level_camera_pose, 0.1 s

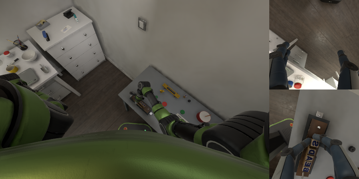R 25 962 307, -10 98 15, 36 -10 93, 8, tips 0 -15 145, 12 4 145, -12 16 146. L -719 767 215, 0 100 0, -8 0 -100, 126, tips 0 75 145, 12 -74 147, -12 -74 147. Base. Camera 1029, 0 92 39, 100 0 0
R506740327490598515536490593008t500500500i500500500m500500500 L320692304500600500492500400126t500500500i500500500m500500500 B500500500

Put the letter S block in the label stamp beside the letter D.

R507741326486596523536483592000t500503499m500496499
